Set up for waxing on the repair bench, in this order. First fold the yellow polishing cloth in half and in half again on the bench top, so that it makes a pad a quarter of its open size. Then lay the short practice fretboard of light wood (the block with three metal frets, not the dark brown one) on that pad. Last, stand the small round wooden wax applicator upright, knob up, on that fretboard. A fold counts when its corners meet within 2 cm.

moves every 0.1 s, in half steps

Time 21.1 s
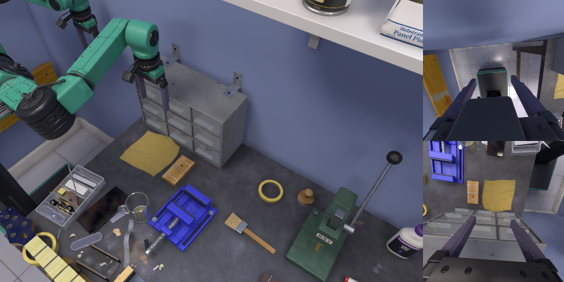C552 R456679428500600500419500559080e409629371 L388694511500600500581500441080e315638527

R496498500 L498498500
R488510501
R476528504
R461548508500498500500
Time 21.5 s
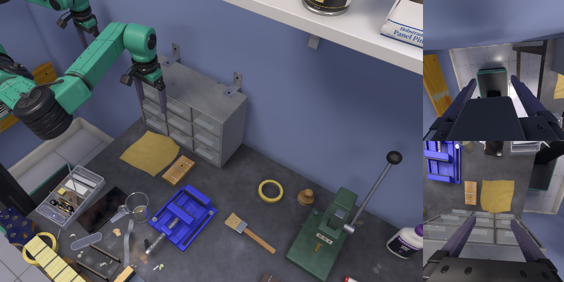C552 R453683429500600500419500559080e408628371 L388694511500600500581500441080e315638527

R447564513498498500500
R441576516498498500500
R439584516498498502484
R441592514
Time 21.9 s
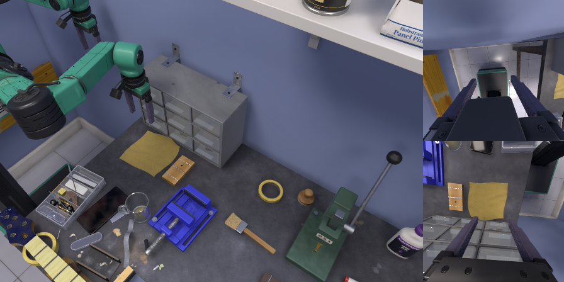C552 R441701432499600498418500557064e405626370 L388694511500600500581500441080e315638527

R447596511500498502479
R457590510500498500500
R467580507500498500494
R476562506
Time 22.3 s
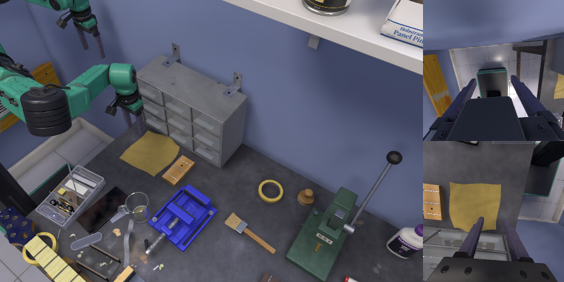C552 R434718434498600497418500557044e409628372 L388694511500600500581500441080e315638527

R484544503
R490524501
R494508501
hold
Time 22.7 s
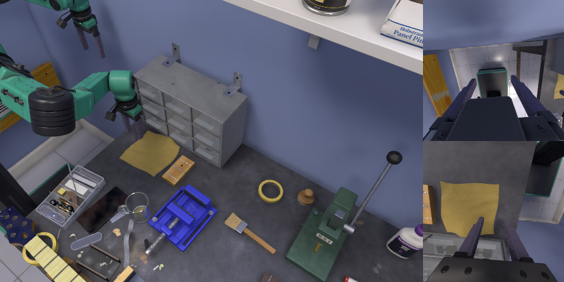C552 R432724435498600497417500556044e411630373 L388694511500600500581500441080e315638527

hold
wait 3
R498496500
hold
R496496498
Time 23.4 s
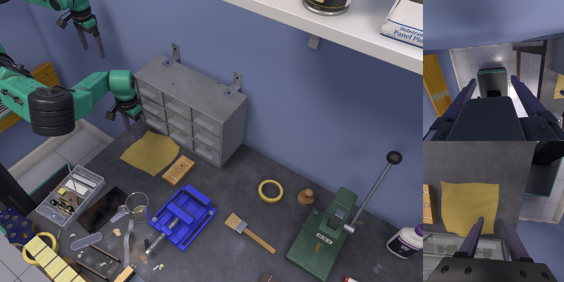C552 R432724435498600498417500556044e411630373 L388694511500600500581500441080e315638527

hold
hold
R498512500500500500495
R500526500498500500487
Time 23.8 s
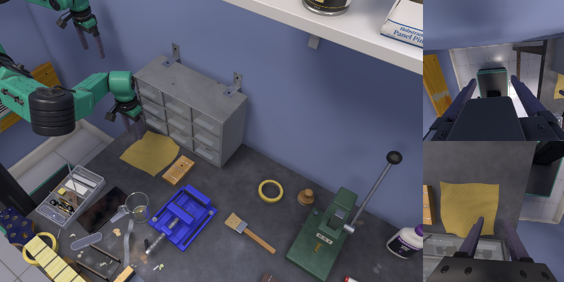C552 R431725435498600497417500556044e411630373 L388694511500600500581500441080e315638527

R500538500
R500546500500500500497
R500542500
R500530500
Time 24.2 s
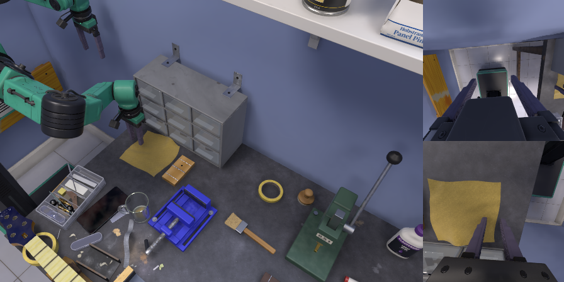C552 R432734435497600497418500557030e414635376 L388694511500600500581500441080e315638527

R498518500
R498510498
R498504500
hold
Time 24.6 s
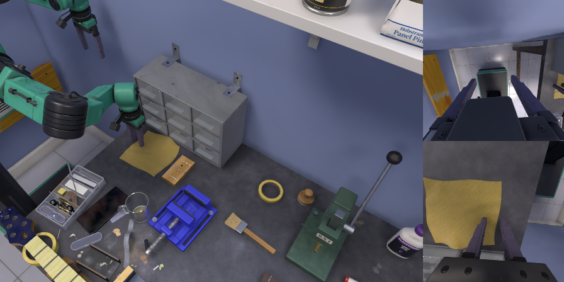C552 R432737435498600497417500556030e415637376 L388694511500600500581500441080e315637527

hold
L498500498
hold
R498502500500500500470
hold
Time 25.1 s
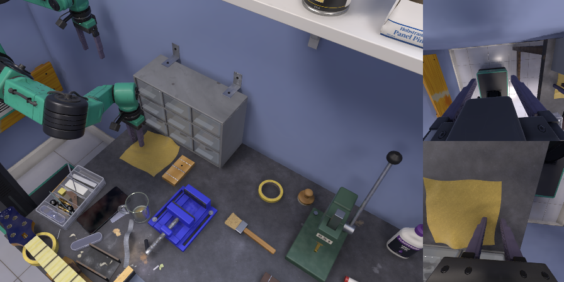C552 R432737435498600497418500557030e415637376 L388694511500600500581500441080e315638527

hold
hold
R496500498
L498498500
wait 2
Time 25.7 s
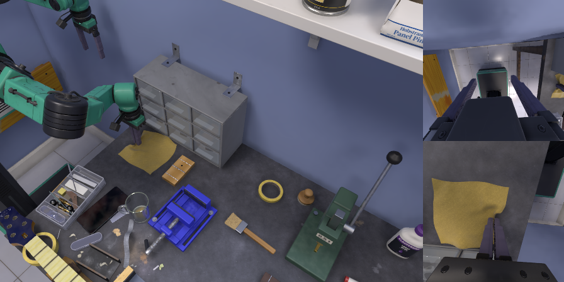C552 R432737435498600497417500556002e415636376 L388694511500600500581500441080e315638527

R502488496
R505476493500500502500
R513464489505498508500
R519462484509498513500
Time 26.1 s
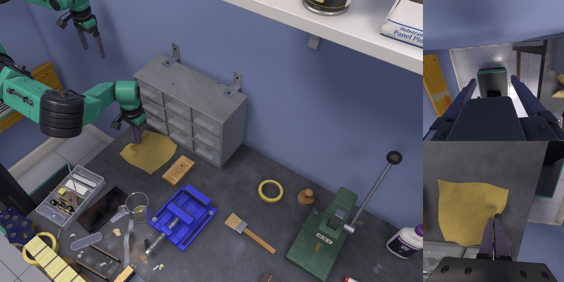C552 R434733433496600498417498556002e413633375 L388694511500600500581500441080e315638527

R524466480514498521500
R528472477519500528500
R534476475519500530500
R538480472519498528500
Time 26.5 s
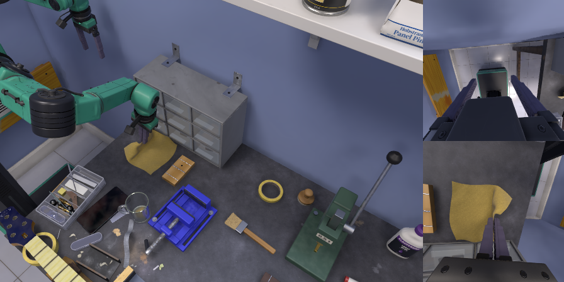C552 R441727429478597510419476554002e411631373 L388694511500600500581500441080e315638527

R539486468514498521500
R541492466509498513500
R539500468505498508500
R534508473
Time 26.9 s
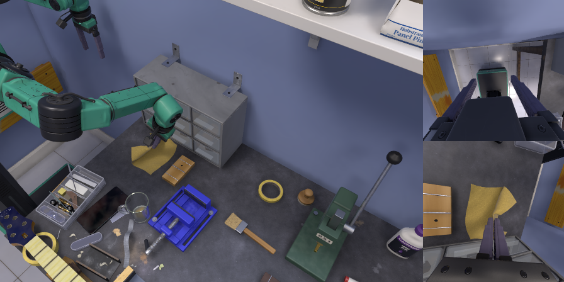C552 R449725423467593518422463551002e414636375 L388694511500600500581500441080e315638527

R522510480
R515508487
hold
R500500498
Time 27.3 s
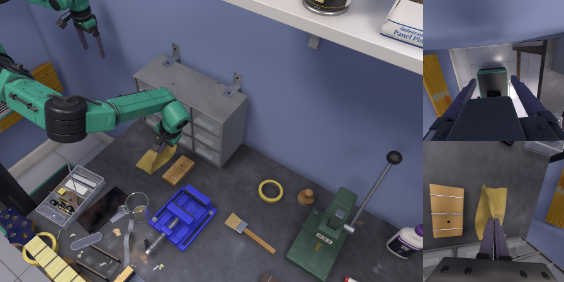C552 R454727419466592518422462550002e415638376 L388694511500600500581500441080e315638527

hold
hold
hold
hold
R496504504500502500500
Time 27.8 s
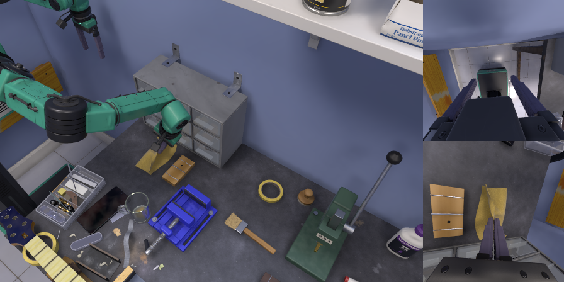C552 R454727419466593517422462551002e415638376 L388694511500600500581500441080e315638527

R497512506
R496520504
R498522502
R498518502
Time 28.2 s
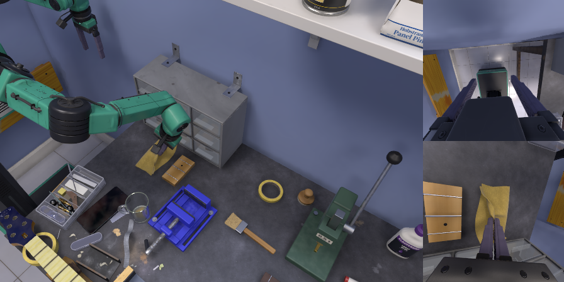C552 R454732420466592518423462551002e416640377 L388694511500600500581500441080e315638527

R498510500
R498504500
hold
hold
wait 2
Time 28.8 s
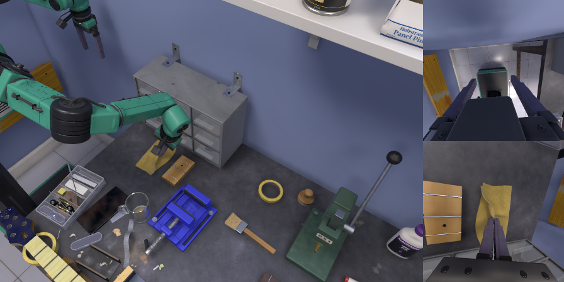C552 R454733420466593518423462551002e417641378 L388694511500600500581500441080e315638527

R496498498500500498516
hold
hold
hold
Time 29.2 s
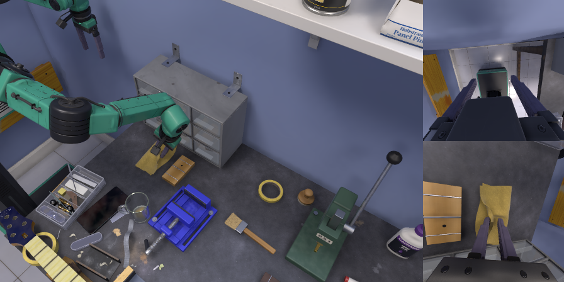C552 R453733420467593518422463551018e416641377 L388694511500600500581500441080e315638527

R502492498500500500505
R507480493
R509464489498508498500
R503450486496522498500
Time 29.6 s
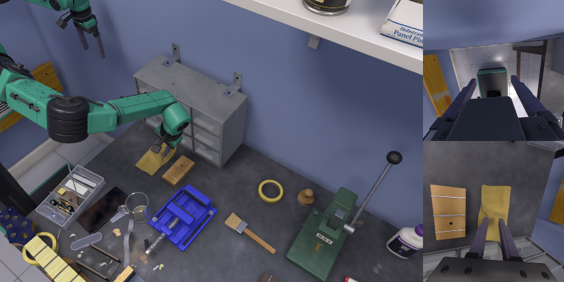C552 R455729419468593518424464553023e416639376 L388694511500600500581500441080e315638527

R495454486492538497505
R487472485487552495500
R484490481484560496503
R484498481484564496500
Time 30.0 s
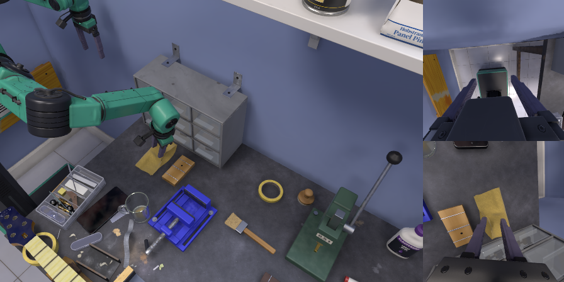C552 R453723415479596519451473583031e410630372 L388694511500600500581500441080e315638527

R482502482484564496504
R482502482484564496500
R482500480484566496500
R482500480484566496500
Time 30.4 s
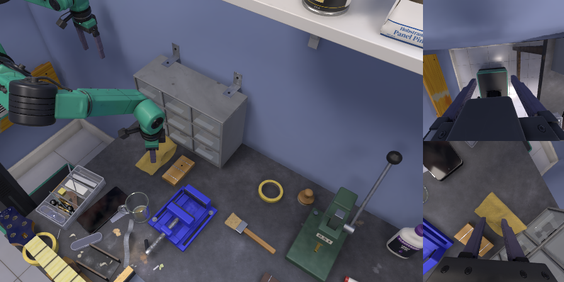C552 R450724411490599514495486599035e405621372 L388694511500600500581500441080e315638527

R482500480486564495506
R482500480485564493500
R482500480484560496500e491470515
R484498481486554495500
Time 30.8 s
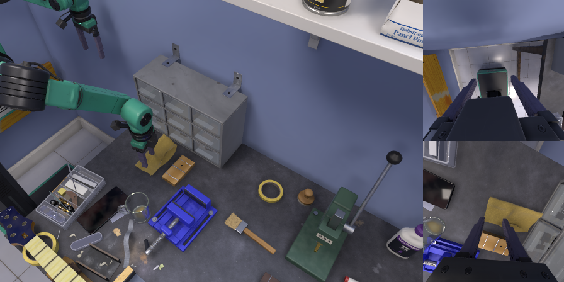C552 R446724407498600505538496592041e402613375 L388694511500600500581500441080e315638527

R487498485490542497503
R489500489494530499500
R493500495496518498500
R496498496
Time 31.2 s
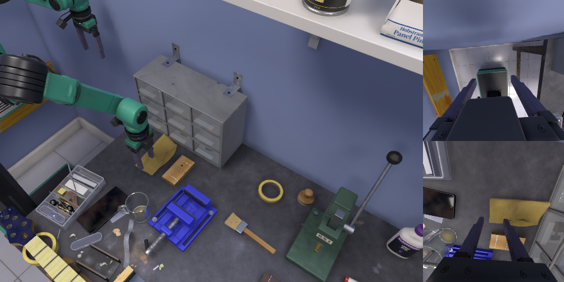C552 R445725405500600500555500584044e401610377 L388694511500600500581500441080e315638527

hold
hold
hold
R498510500500498500496
R498524502500498500490
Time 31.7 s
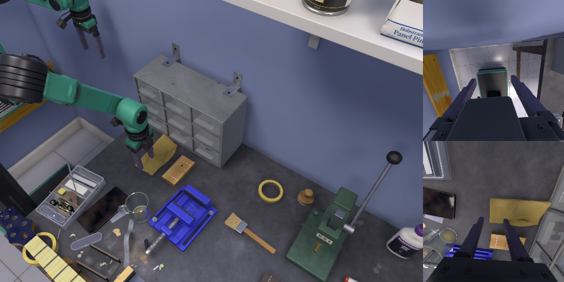C552 R445725405500600500555500584044e402610377 L388694511500600500581500441080e315638527

R498536502500496500500
R498540502500494500500
R498536502
R498526500
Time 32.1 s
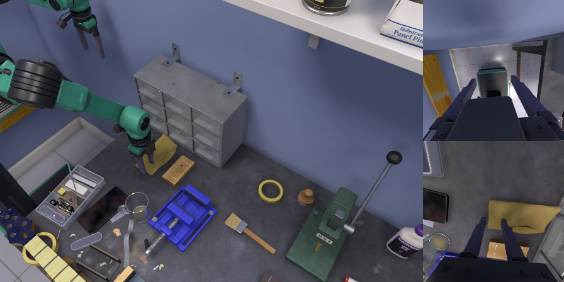C552 R445733406500600500552500585034e407615378 L388694511500600500581500441080e315638527

R498516500
R498508500
R498504500
hold
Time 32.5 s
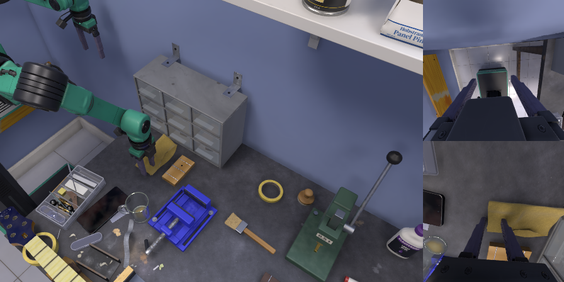C552 R445736406500600500552500585034e408617379 L388694511500600500581500441080e315638527

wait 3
R498500498
hold
hold
R498500500
R498502500
R498502498500500500466
R498500498
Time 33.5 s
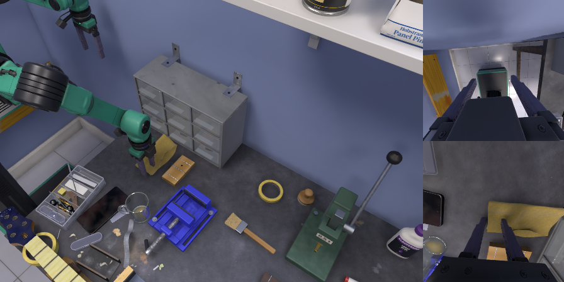C552 R445737406500600500552500585034e409617379 L388694511500600500581500441080e315638527

hold
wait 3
R498502500
hold
hold
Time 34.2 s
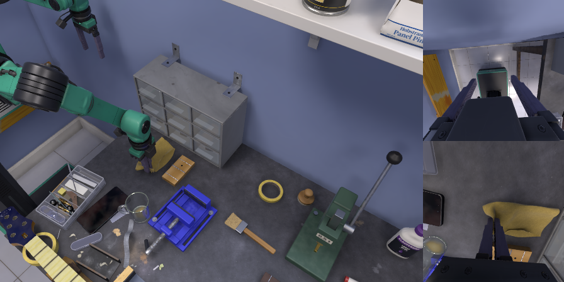C552 R445736406500600500552500585003e409617379 L388694511500600500581500441080e315638527

R500488504
R503476508
R505464516502500500500
R508458523
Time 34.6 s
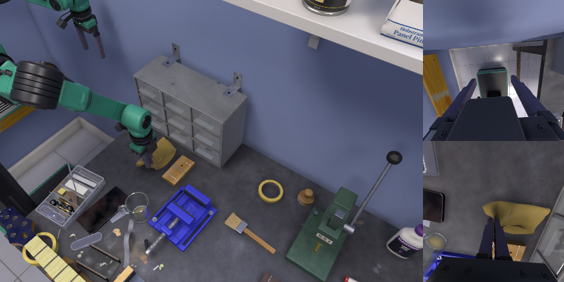C552 R447731408500600501552499585003e407615378 L388694511500600500581500441080e315638527

R515460533504502498500
R522468542506506495500
R527480550510508495500
R529488552513510493500
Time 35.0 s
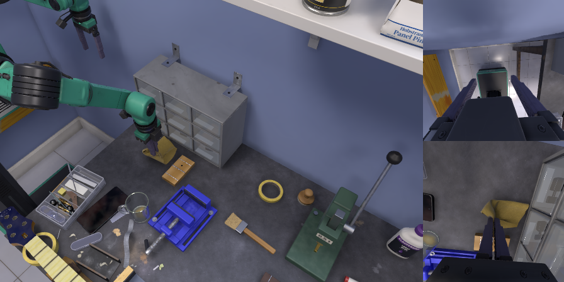C552 R452726417503600505556494583003e407616378 L388694511500600500581500441080e315638527

R526500546515512491500
R519508536513510489500
R513510527509508491500
R508508517508504495500
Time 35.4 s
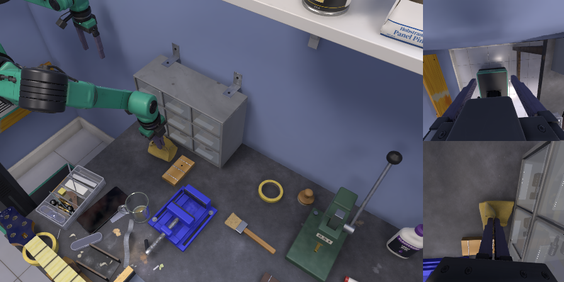C552 R456728424510599513561484578003e409618378 L388694511500600500581500441080e315638527

R503504508
R498500502502502498500
hold
hold
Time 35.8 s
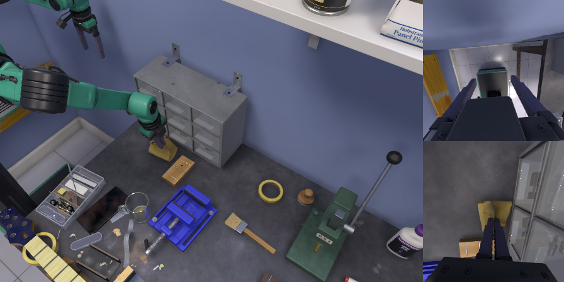C552 R456728425511598514561482577003e409619378 L388694511500600500581500441080e315638527

R498508500498500500500
R498518500496500502500
R498524502496500502500
R498526502496500502500
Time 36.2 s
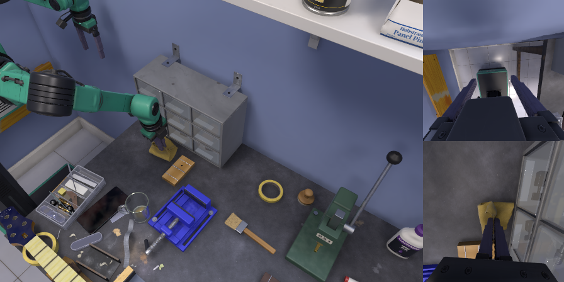C552 R456732425509599511561486578003e412622379 L388694511500600500581500441080e315638527

R498522502
R498514502
hold
R498500498
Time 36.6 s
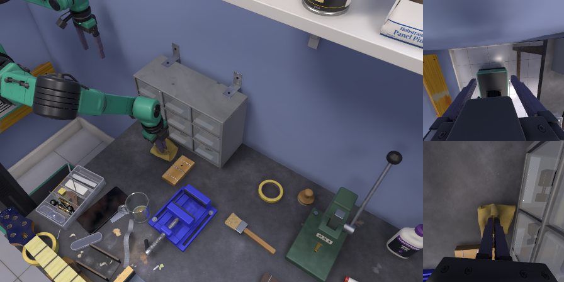C552 R457735426508599511561486578003e413625379 L388694511500600500581500441080e315638527

hold
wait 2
R498500500
hold
R493500495496500502500
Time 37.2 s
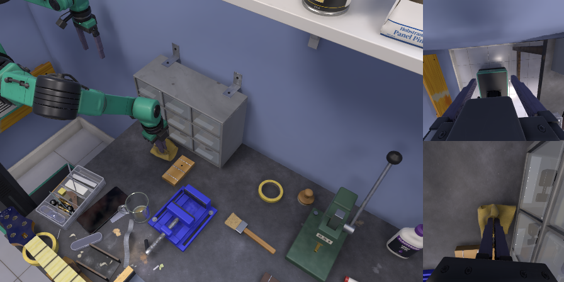C552 R456735426508599511561486578003e414625379 L388694511500600500581500441080e315638527

R491500489492500505500
R486500483489500509500
R482500480485500511500
R482500480485500511500
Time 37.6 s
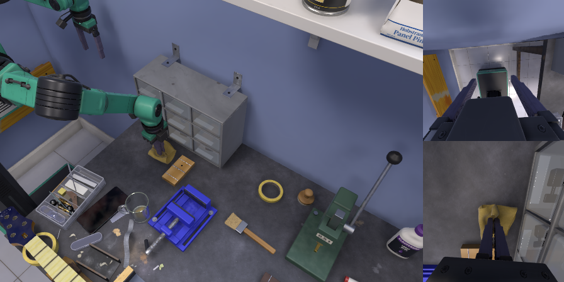C552 R454736423503600503562496578003e414626380 L388694511500600500581500441080e315638527

R484500481485500511500
R489498485489500509500
R491498489492500505500
R495498494496500502500
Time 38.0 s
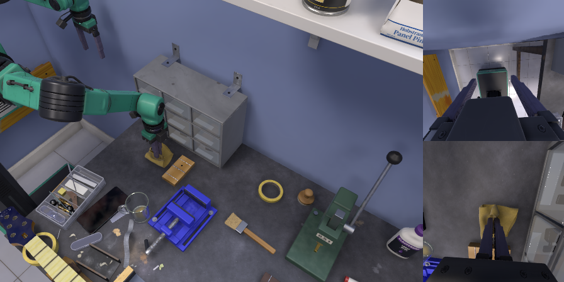C552 R452736419496600495562506578003e415627380 L388694511500600500581500441080e315638527

hold
hold
R498490500
R498482500500500500512
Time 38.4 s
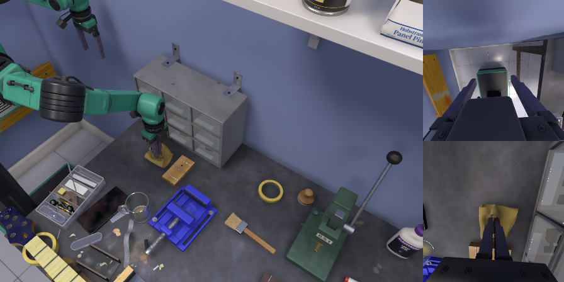C552 R452735419496600494562507578003e415627380 L388694511500600500581500441080e315638527

hold
hold
R498498498
R498496498
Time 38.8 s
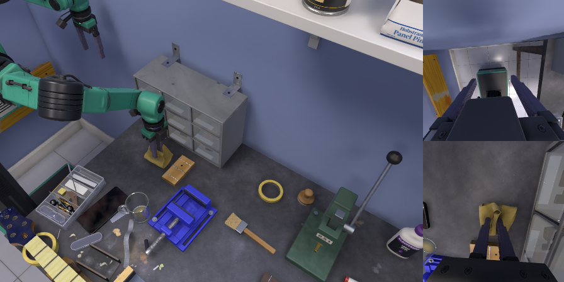C552 R452733419496600494562507578015e415627380 L388694511500600500581500441080e315638527

R498486502
R502472504500500500506
R510454497500496500500
R517444490502488498508
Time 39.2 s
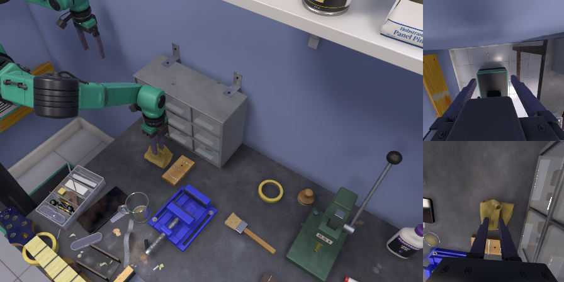C552 R454727419496600495560507580029e413624380 L388694511500600500581500441080e315638527

R521456484502468498500
R522476480502450498508
R522492480502440498500
R520498480504436498508
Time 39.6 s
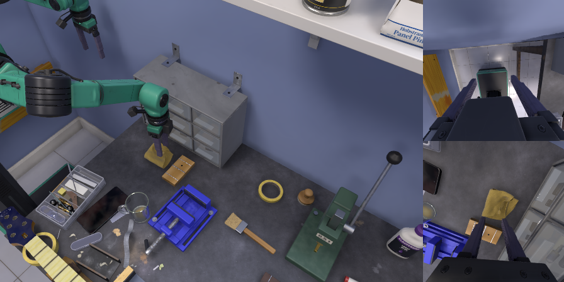C552 R459722415499600496527504596045e411621378 L388694511500600500581500441080e315638527

R518498482504436498500
R516496482502436496507
R516498482502436496500
R518498482504436498508
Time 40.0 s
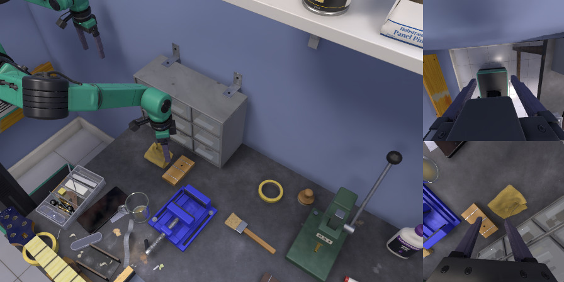C552 R463722412503600499481502598060e410622376 L388694511500600500581500441080e315638527

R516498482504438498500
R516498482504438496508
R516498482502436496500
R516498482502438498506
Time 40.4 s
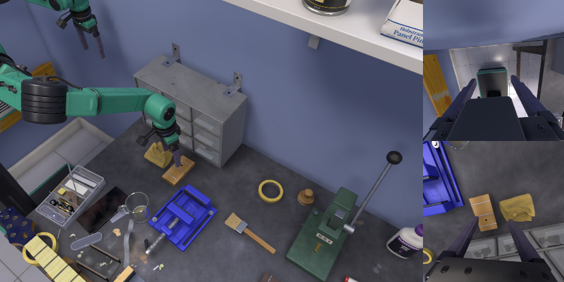C552 R467722409504600503443500582068e409623375 L388694511500600500581500441080e315638527

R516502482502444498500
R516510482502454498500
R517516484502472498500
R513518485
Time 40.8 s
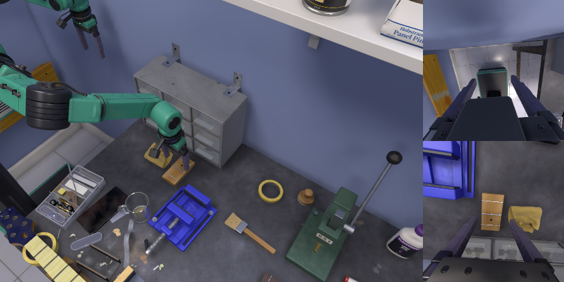C552 R471725405504600506419499559074e410626374 L388694511500600500581500441080e315638527

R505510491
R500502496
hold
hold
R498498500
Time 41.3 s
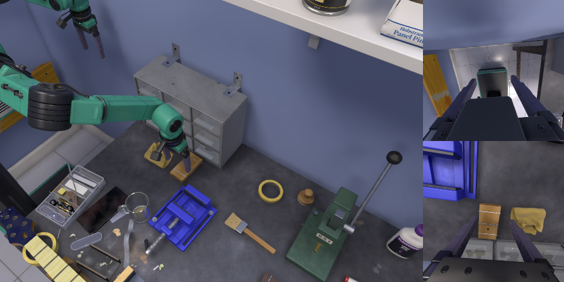C552 R472726404504600506419500559074e411627374 L388694511500600500581500441080e315638527

hold
R490498503
R479496510
R465494517
R452492523
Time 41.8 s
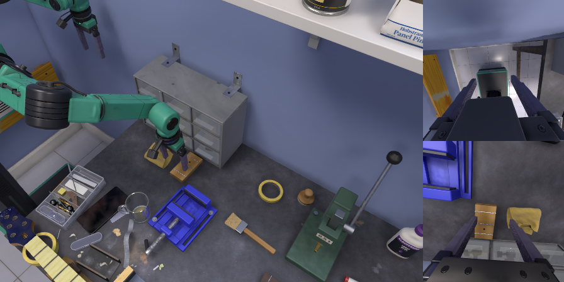C552 R469726405504600506420500559074e409625374 L388694511500600500581500441080e315638527

R442492527
R441492532
R442492529
R448494525
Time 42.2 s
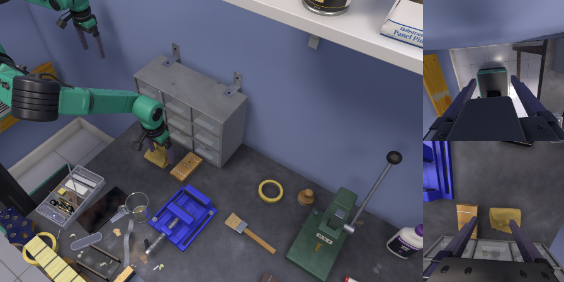C552 R456725412504600505420500559074e406619374 L388694511500600500581500441080e315638527

R460494520
R471496515
R481498508
R490498503
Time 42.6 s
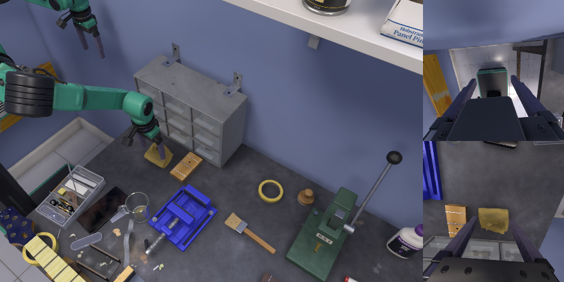C552 R450724415504600506420500559074e404617374 L388694511500600500581500441080e315638527

hold
hold
R494518501506498495460
R490536503511498491460
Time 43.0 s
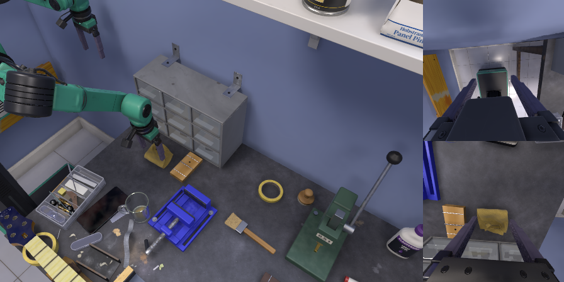C552 R450726416505600507419500559074e404617374 L388694511500600500581500441080e315638527

R495542509513500491460
R503538514513500491500
R512526519511500491500
R516510525509500493500
